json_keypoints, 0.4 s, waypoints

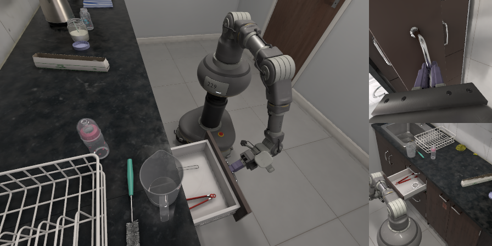R 542 245 35, 71 -56 -42, -30 31 -91, 11. Camera 977 167 759, -61 -25 -76, -45 89 8
{"arm": {"points": [456.5, 312.6, 85.5, 546.3, 240.1, 49.1, 536.9, 249.7, 20.6]}}

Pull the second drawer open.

{"arm": {"points": [398.9, 370.8, 87.0, 488.4, 298.9, 49.3, 479.9, 307.4, 23.6]}}
